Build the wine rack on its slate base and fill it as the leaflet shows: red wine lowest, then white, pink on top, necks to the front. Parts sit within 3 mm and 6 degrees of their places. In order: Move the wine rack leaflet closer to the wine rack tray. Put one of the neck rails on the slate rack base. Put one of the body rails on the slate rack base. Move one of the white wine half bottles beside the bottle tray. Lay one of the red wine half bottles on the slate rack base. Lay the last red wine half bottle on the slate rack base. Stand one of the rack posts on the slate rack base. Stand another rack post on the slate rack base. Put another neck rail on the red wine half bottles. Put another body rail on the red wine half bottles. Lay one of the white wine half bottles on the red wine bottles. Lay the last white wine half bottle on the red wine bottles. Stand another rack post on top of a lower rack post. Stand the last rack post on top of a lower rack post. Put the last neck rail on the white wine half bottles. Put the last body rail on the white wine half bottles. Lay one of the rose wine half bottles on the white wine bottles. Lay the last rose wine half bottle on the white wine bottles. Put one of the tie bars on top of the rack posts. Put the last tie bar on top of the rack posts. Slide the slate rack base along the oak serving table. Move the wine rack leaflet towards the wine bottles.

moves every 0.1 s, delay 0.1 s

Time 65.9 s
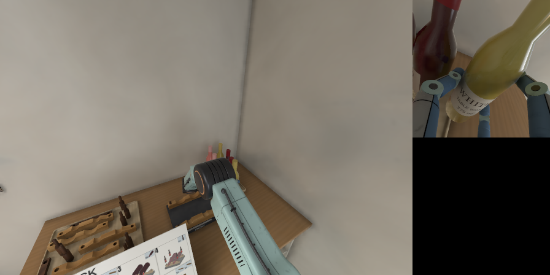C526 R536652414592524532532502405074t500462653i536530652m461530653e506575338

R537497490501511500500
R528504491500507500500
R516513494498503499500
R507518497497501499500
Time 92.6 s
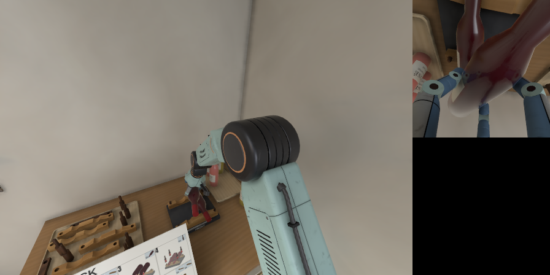C526 R481643396480592534403486481066t500462654i528525652m462528653e522533310

R471524496502482491500
R473528497502486493500
R481527498501491496500
R489523499501495499500
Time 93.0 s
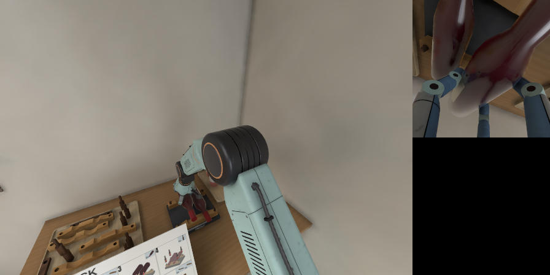C526 R469655394484594531409499457066t500463654i528525652m462528653e513540315

R497515499501498500500
R500508499
R500502499
hold
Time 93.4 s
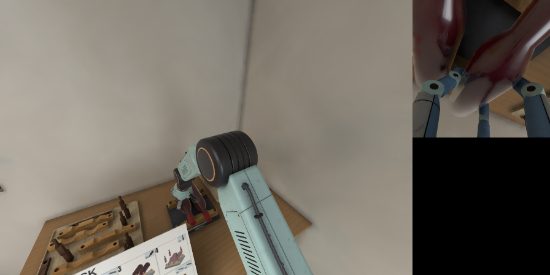C526 R467662394484593532411499455066t500463654i528525652m462528653e510545318

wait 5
R501498499
hold
hold
hold
R501501499
R501505499
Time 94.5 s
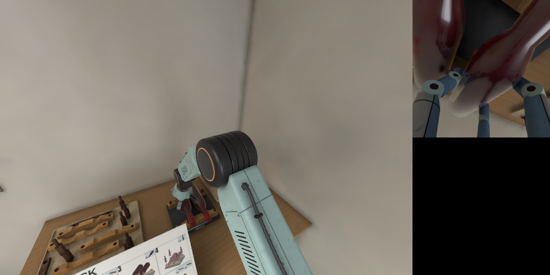C526 R467662394483593532411499455066t500463654i528525652m462528653e510545319

R500508499501499500500
R500509499
R500507499
R501505499
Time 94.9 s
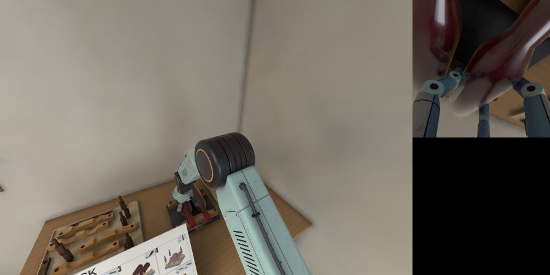C526 R467666394483593532411500454066t500463654i528525652m462528653e509547320

R500503499
R500501499
hold
hold
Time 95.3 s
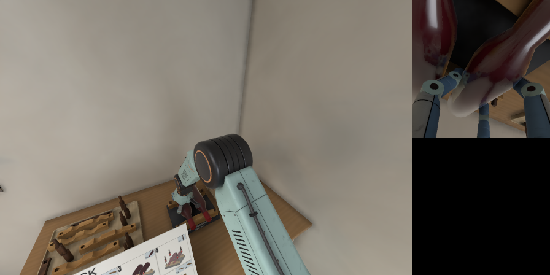C526 R467668394483593532411500454066t500463654i528525652m462528653e509548321

R501500500
hold
hold
R500500500
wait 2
Rt500507498i508504500m491505500
Rt500485497i521510500m482509497
Rt500490496i523508500m482507497
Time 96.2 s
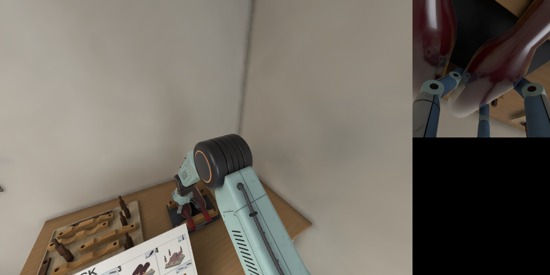C526 R467669394483593532411500454070t500463653i530528652m460531653e508548321

Rt500491495i523507498m485504496
R500501500t500488495i516505496m496499497
Rt500495497i510502496m499498498
R500501500t500499499i504500497m501497499
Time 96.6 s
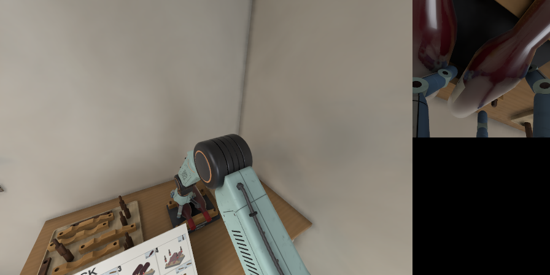C526 R467669394483593532411500454104t500451648i554535651m444535650e508548321

Rt500503500i501498498m503497499
Rt500505500m504497499
Rt500506500
Rt500502500
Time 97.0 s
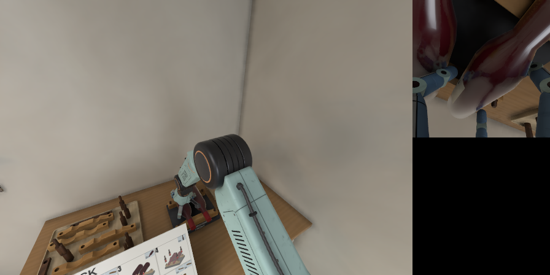C526 R467669394483593532411500454102t500452647i558534647m447531648e508548321

Rt500499500m500499499
R500499500
R501493498
R502487496
R503481494
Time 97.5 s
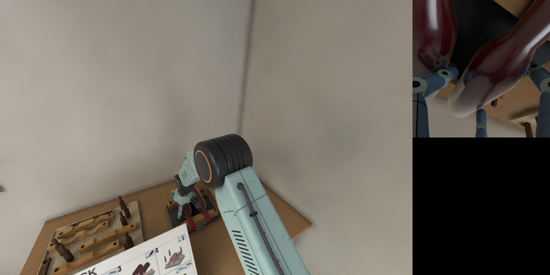C526 R467669394483593532411500454100t500453647i558534647m449530647e509547320

R502476493
R493470494499502501500
R481467496497506503500
R465469497494514505500
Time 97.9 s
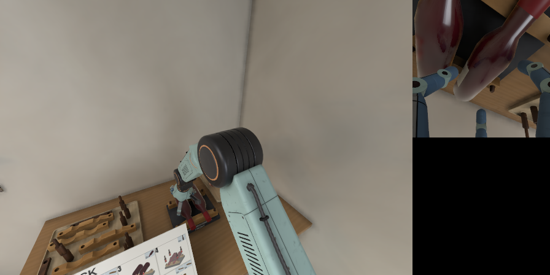C526 R467657391483593532411499455100t500453647i558534647m448530647e511541315

R451473497492522508500
R442479496490527510500
R438484495489529510500
R439490496489529510500
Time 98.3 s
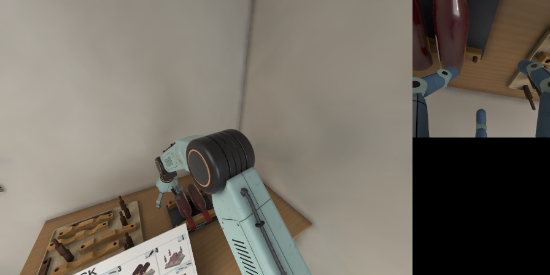C526 R447645389481594527402485485100t500453647i558534647m448530647e505542313

R439494496489529510500
R442498496490527509500
R445501496490525507500
R452505496492521506500
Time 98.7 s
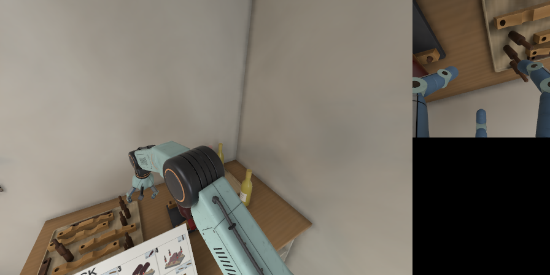C526 R424642387479596521407474525100t500453647i558534647m448530647e492555315

R458508497494517505500
R465511498496511504500
R473514499498505502500
R481517500
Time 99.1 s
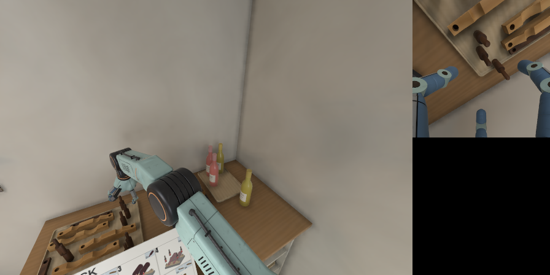C526 R402645385478596515421473555100t500453647i558534647m448530647e480572318

R487520500500500501500
R493516500
R498510500
R500505500
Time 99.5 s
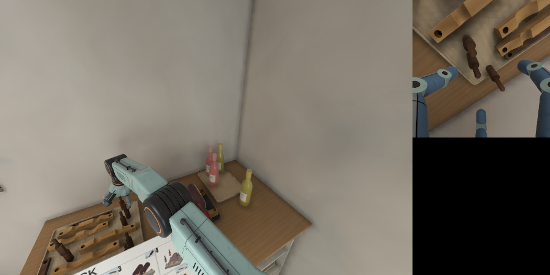C526 R396653385477596515422473557100t500453647i558534647m448530647e476584319

hold
hold
hold
R500504500t500510499i492494499m509495499
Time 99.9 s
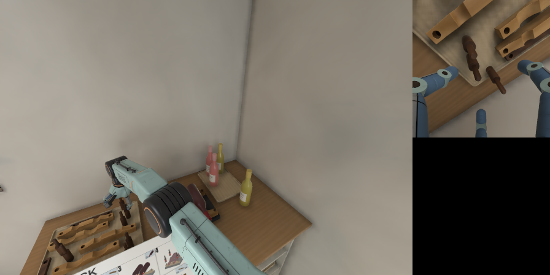C526 R396654385477596515422472557100t500453647i558534647m448530647e476584319

R500510500
R500519501t500511500i491494500m510495500
R500526501t500510500i489494500m511494500
R500529500t500504500i489494500m511494500
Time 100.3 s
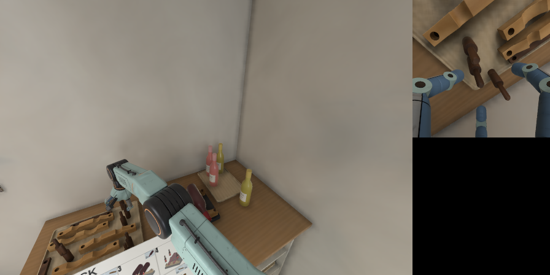C526 R396660385477596515422472557079t500464647i550528647m457525647e476585319

R500526500t500505500i490494500m510494500
R500522500i490494500m510494500
R500517500i490494500m505497500
R500511500i489494500m504497500
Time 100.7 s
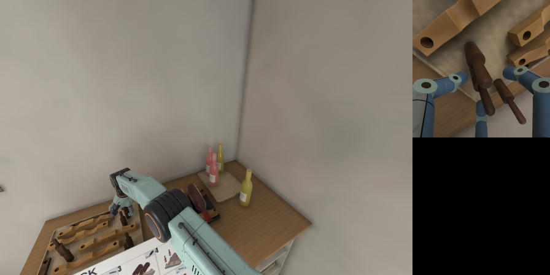C526 R396671385477596515422472557056t500470647i537521647m470518647e475590320

R500507500t500501500i496498500m501499500
R500503500t500507498i493496498m509494497
Rt500499500i496498500m503499500
Rt500504498i492496498m506496498
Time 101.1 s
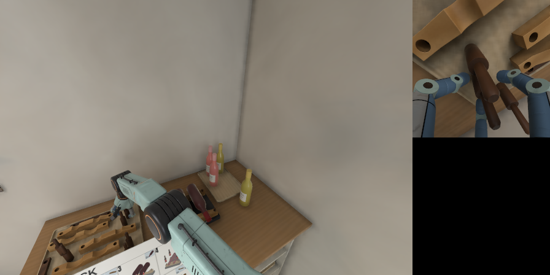C526 R396674385477596515422472557043t500473646i529516646m475514646e475592320

Rt500496501i498499501m498501501
Rt500509501i492495501m509495501
Rt500511501i492495502
Ri491494501m509495501
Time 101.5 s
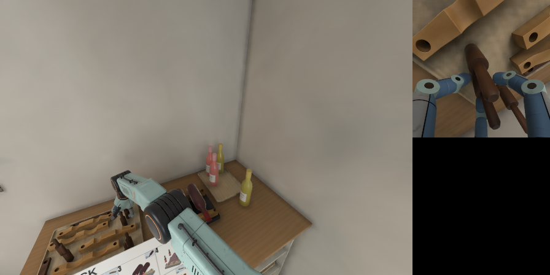C526 R396673385477596515422472557039t500473646i524514646m476513646e475592320

Ri492496500m506496500
Rt500503500i494497499
Rt500504500i490495497m507496499
Rt500506499i487493495m510496497
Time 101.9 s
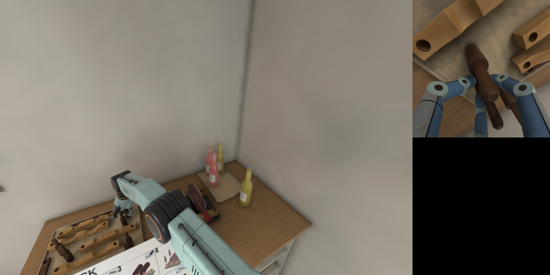C526 R396673385477596515422472557021t500483647i517510648m483509648e475592320

Rt500507498i485492493m512495495
Rt500509497i483491491m515495493
Rt500510496m516495492
Rt500510494i482491490m517496491
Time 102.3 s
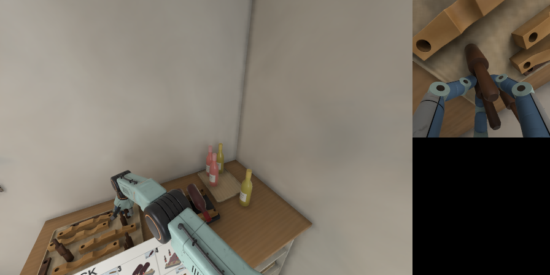C526 R396673385477596515422472557019t500484648i516509648m484508648e475592320

hold
hold
R500494500
R501486500
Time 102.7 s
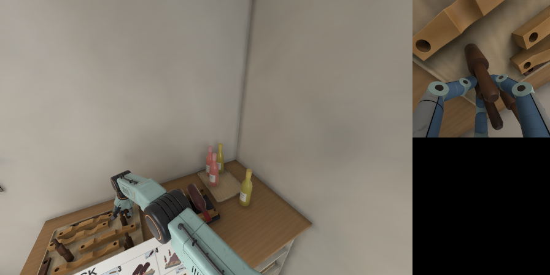C526 R396673385477596515422472557019t500484646i516509648m485509647e475592320

R504477501500501500500
R510472504499503500500
R525469509499507498500
R539469514499512497500
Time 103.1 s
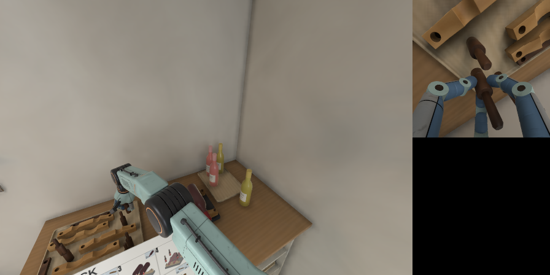C526 R398665386477596515424472558019t500484646i516509648m485509647e476585320

R549473517498516496500
R555477519498517496500
R555482520499518496500
R556485521499518496500
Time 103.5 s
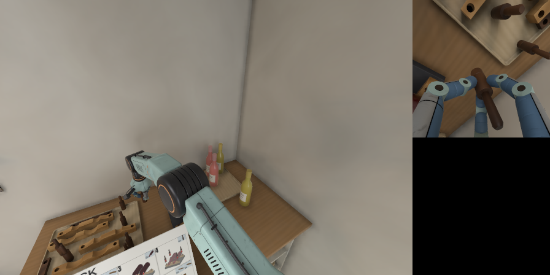C526 R421652394486597518439477576019t500484646i516509648m485509647e486569321

R557488520500518496500
R558489520500518496500
R558491520500516498500
R560493521500514500500
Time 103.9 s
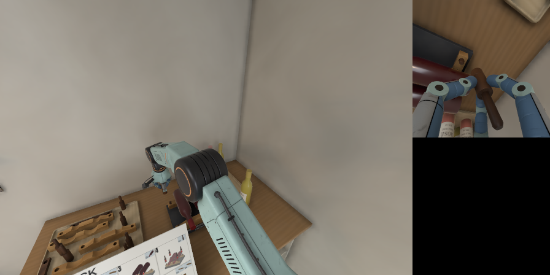C526 R443647402495598520458480588019t500484646i516509648m485509647e497559323

R560496521500513501500
R559498521499513501500
R558502521499513502500
R555506520500512502500
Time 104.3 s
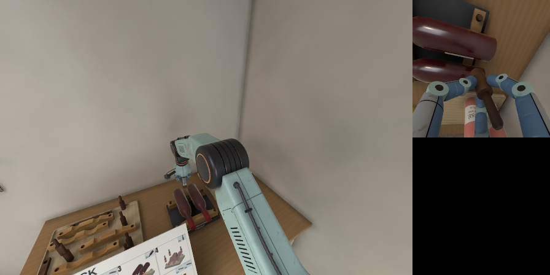C526 R472645412497598520479480596019t500484646i516509648m485509647e509553326

R549510517500511502500
R539514513500509501500
R525519509500505500500
R514521506500503500500
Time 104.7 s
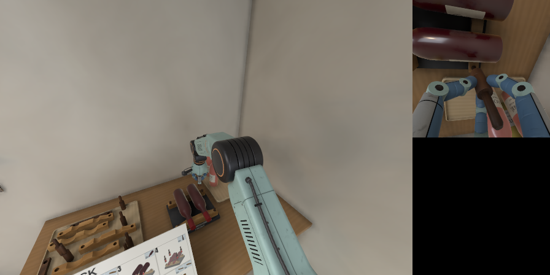C526 R492650419498598520494480598019t500484646i516509648m485509647e518553330

R506517503
R502511501
R500506500
hold
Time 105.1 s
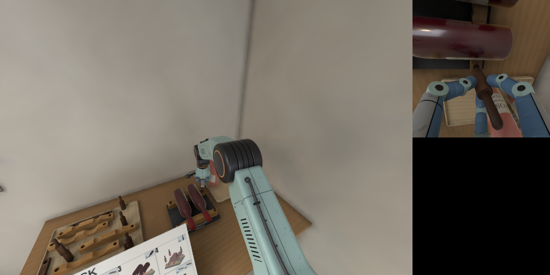C526 R494656420498598520496480598019t500484646i516509648m485509647e519556333

hold
hold
R500500499502500501500
R500502499503500502500
R501503499504500502500
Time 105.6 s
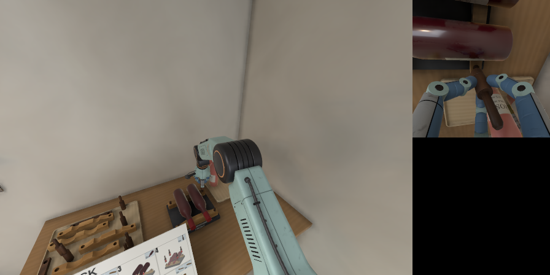C526 R494657420497598521496479598019t500484646i516509648m485509647e519556333

R501503499505500502500
R500503499504500502500
R500504499
R500506500
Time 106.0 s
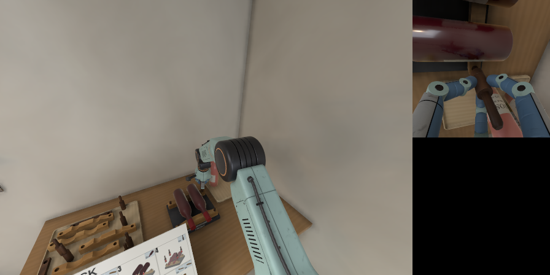C526 R494658420494596527497473596019t500484646i516509648m485509647e520554331

R500506500
R500506500
R500505500
R500505500
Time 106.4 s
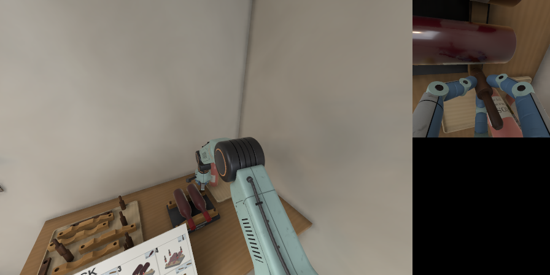C526 R494660420494596527497473596019t500484646i516509648m485509647e520555332

R500505500
R500504500
hold
hold
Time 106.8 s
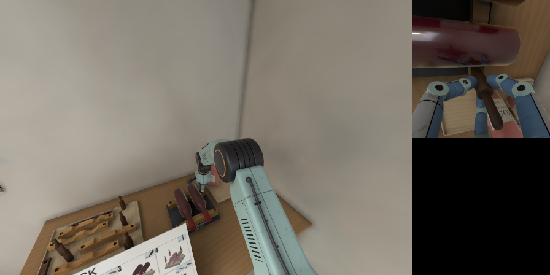C526 R494663420494596527497473596018t500484646i516509648m485509647e520556333

Rt500500501i498499499m501499500
R500501500t500500501i499500500
Rt500499500i501501500m499501500
R500500500t500497499i502501500m498502500
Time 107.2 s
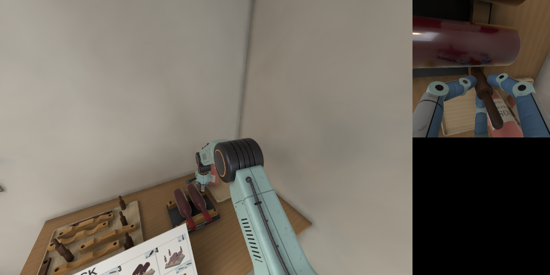C526 R494663420494596527497473596021t500483647i517509648m484509648e520556333

R500494500t500494499i506504499m495503499
R500486501t500486499i511507498m488507499
R500475500t500489500i508505498m491505499
R499465499500499500500t500493500m494503500
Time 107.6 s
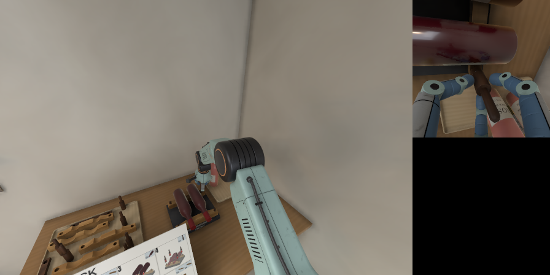C526 R494660420494596527497473596032t500477646i522512648m479512647e520554332

R496452497499497499500i501500500m499500500
R491444493498495498500
R484448487498490497500i499500500
R476459480497485496500
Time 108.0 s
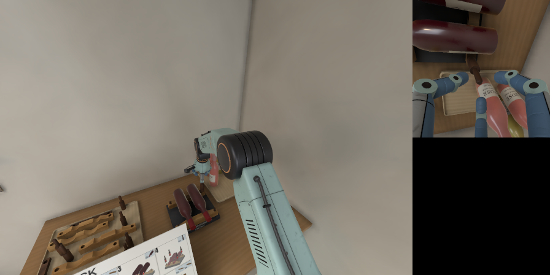C526 R492640418494596526492474596045t500470646i527515647m474515647e521546325

R467476471496480494500
R459491464496476493500
R455504461496475494500
R452511458495473494500
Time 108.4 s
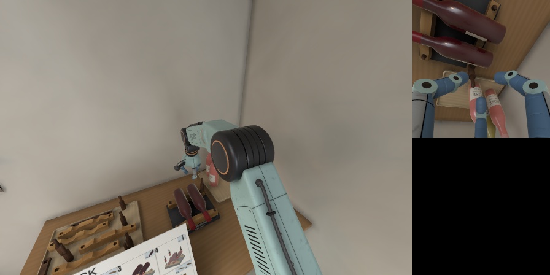C526 R479629406496598520463479591044t500470646i526515646m474515647e516541318

R451513458495473494500
R452513458495474495500
R452513457495474496500
R453513457495474497500
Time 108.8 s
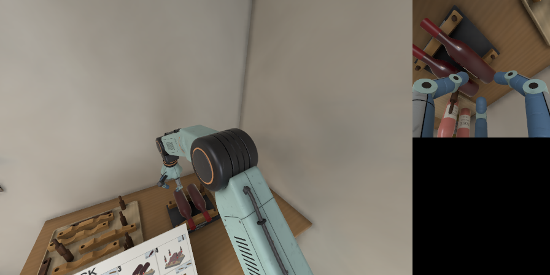C526 R461633390498599514433488573044t500470646i526515646m474515647e507542313

R452512457495475497500
R452512458495476498500
R453513459495477499500
R455515460495479499500
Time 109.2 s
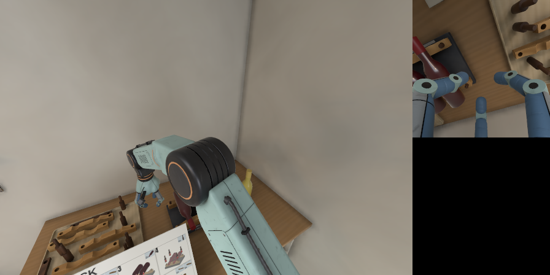C526 R437639369499600505408497539044t500470646i526515646m474515647e496545309

R460517465497484499500
R465518470498488500500
R476519479499493501500
R486520487499496501500
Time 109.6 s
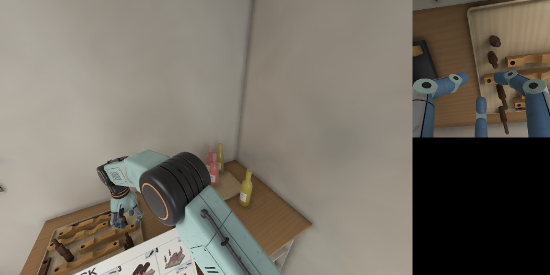C526 R421645354501600501401501516044t500470646i526515646m474515647e485552305

R493517494
R497512498500499500500
hold
R500502500
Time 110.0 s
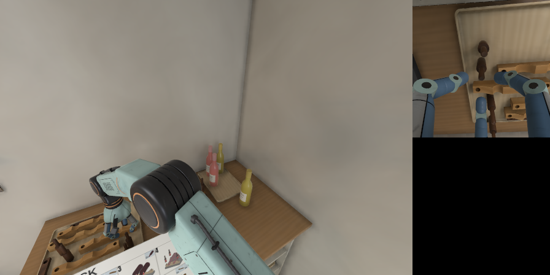C526 R415653349500600500401500511044t500470646i526515646m474515647e481556305

hold
hold
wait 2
R500504500
R500510500
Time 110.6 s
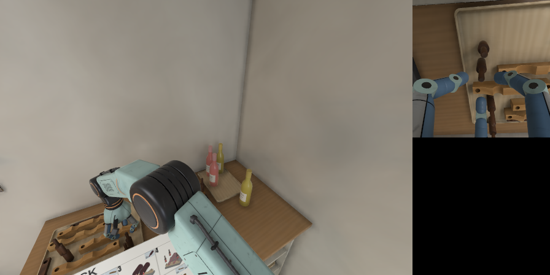C526 R415654349500600500401500510044t500470646i526515646m474515647e481556305

R500520500
R499526500501500501500
R500529500
R500527499
